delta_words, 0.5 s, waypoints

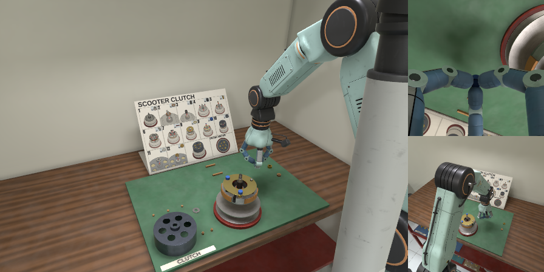R 188 527 770, 1 100 1, -89 1 -45, 8, tips 0 -12 132, 10 6 132, -11 6 132. Base. Camera 654, 1 48 88, 100 -1 0

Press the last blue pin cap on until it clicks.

R left 28 up 25 near 87 tipnear 1 cw 1 close 8t500504498i494497496m506497496 B500500500
